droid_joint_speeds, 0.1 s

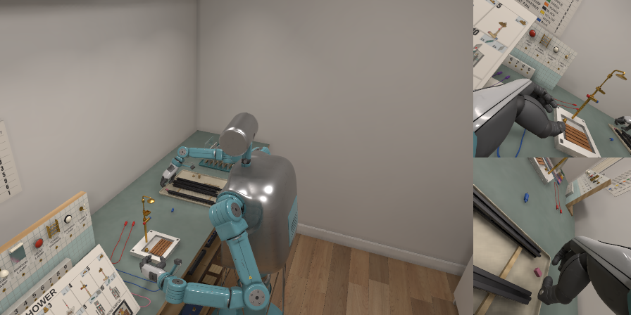R joints 69 41 -57 58 95 -58 -79, 647 -299 39, 30 -8 -95, 26 97 0, 17, tips 17 23 107, 17 66 108, 6 44 74. L joints -28 14 38 126 101 -53 11, 348 303 111, 36 -89 -26, -93 -38 0, 31, tips 15 -23 125, 21 -70 125, 4 -70 125. Torso joints 253. Base. Camera -260 1200 1125, 28 -85 -46, -94 -34 6

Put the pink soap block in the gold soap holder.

[0.11, 0.04, -0.33, -0.08, 0.27, 0.16, -0.10, 0.87, 0.006, 0.020, -0.001, 0.000, 0.000, 0.000, 0.000, 0.000, 0.000, 0.00, 0.00, 0.00, 0.00, 0.00, 0.00, 0.00, 0.68, 0.000, 0.000, 0.000, 0.000, 0.000, 0.000, 0.000, 0.000, 0.000, 0.000, 0.000, 0.000, 0.00]
